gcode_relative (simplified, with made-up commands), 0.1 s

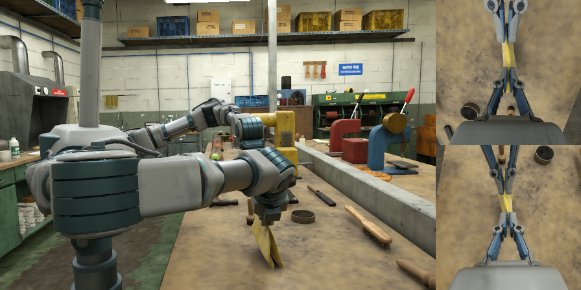R 490 -138 971, 6 71 -70, 100 0 9, 4. L 485 -61 969, 10 -26 -96, -99 0 -10, 4. Base. Camera 387 -846 1242, -1 99 -12, 100 1 -3

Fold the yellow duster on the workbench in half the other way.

T1 G91 G1 X-11.5 Y-0.3 Z-3.9 A-0.2 B-1.0 C-0.1 S6.1
T2 G91 G1 X-13.5 Y-1.0 Z-3.9 A0.1 B-1.0 C-0.5 S5.6
